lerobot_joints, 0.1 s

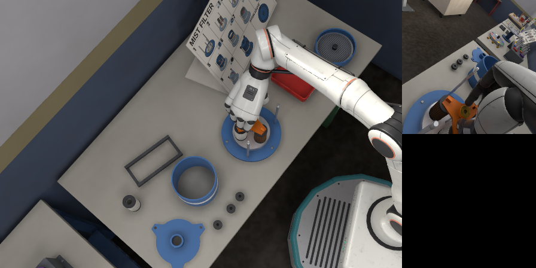R joints 31 26 83 3 104 -150, 575 -172 995, 2 1 -100, 20 98 1, 16, tips 21 40 177, 21 93 178, 9 62 105, -14 57 94, -30 55 85. Torso joints 461. Camera 474 298 2308, 18 -27 -95, -95 -29 -9
{"j1.pos": 31.5, "j2.pos": 25.9, "j3.pos": 83.0, "j4.pos": 3.0, "j5.pos": 103.7, "j6.pos": -150.0, "grip.pos": 12, "thumb_x.pos": 21.1, "thumb_y.pos": 40.1, "thumb_z.pos": 176.7, "index_x.pos": 21.5, "index_y.pos": 92.7, "index_z.pos": 178.3, "middle_x.pos": 8.8, "middle_y.pos": 61.9, "middle_z.pos": 104.9, "ring_x.pos": -14.2, "ring_y.pos": 56.8, "ring_z.pos": 94.0, "little_x.pos": -30.1, "little_y.pos": 55.0, "little_z.pos": 84.8, "t1.pos": 460.7}

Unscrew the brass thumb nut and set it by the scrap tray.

{"j1.pos": 31.3, "j2.pos": 26.1, "j3.pos": 83.2, "j4.pos": 2.7, "j5.pos": 103.4, "j6.pos": -149.6, "grip.pos": 12, "thumb_x.pos": 20.9, "thumb_y.pos": 39.9, "thumb_z.pos": 176.7, "index_x.pos": 21.1, "index_y.pos": 92.1, "index_z.pos": 178.2, "middle_x.pos": 8.7, "middle_y.pos": 62.1, "middle_z.pos": 105.3, "ring_x.pos": -14.3, "ring_y.pos": 56.8, "ring_z.pos": 94.2, "little_x.pos": -29.8, "little_y.pos": 54.9, "little_z.pos": 84.7, "t1.pos": 460.8}
